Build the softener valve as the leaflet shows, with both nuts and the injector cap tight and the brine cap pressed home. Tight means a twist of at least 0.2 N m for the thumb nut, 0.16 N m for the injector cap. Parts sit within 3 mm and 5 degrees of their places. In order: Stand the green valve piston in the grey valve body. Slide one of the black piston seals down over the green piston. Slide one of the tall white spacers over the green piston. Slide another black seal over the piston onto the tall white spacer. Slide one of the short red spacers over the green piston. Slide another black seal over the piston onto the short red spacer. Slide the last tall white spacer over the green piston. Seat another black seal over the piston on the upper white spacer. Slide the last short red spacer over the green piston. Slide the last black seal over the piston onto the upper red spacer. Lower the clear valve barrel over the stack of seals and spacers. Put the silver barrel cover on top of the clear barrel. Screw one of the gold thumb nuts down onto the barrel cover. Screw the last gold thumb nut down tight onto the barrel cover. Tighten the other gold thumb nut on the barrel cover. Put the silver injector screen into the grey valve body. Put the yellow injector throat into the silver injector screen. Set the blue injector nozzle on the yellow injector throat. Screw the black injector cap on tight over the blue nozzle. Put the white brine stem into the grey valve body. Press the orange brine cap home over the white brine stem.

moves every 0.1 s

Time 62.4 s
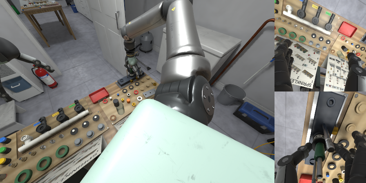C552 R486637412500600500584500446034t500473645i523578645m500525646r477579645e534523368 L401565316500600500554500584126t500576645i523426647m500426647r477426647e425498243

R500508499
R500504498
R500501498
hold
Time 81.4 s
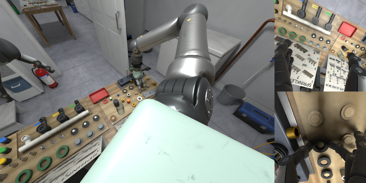C552 R498650392500600500553500415034t500473645i523581644m500525646r477585641e552534367 L401566316500600500554500584126t500576645i523426647m500426647r477426647e424498243

R501489498i500497501r500496503
R501489498i500497501r500496502
R501491498r500495503
R500493499
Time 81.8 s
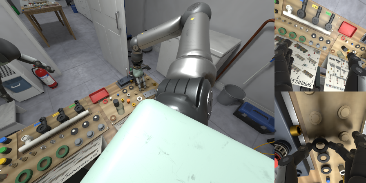C552 R497647392500600500553500415034t500473645i523578645m500525646r477581643e554533366 L401565316500600500554500584126t500576645i523426647m500426647r477426647e424498243

R501495499
hold
hold
hold
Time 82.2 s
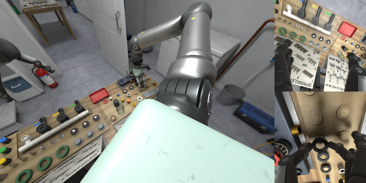C552 R498645392500600500553500415034t500473645i523578645m500525646r477578645e554533366 L401565316500600500554500584126t500576645i523426647m500426647r477426647e424498243

R499490500500497500500
R498480502500495500500
R499471502500493500500
R499466501500491500500
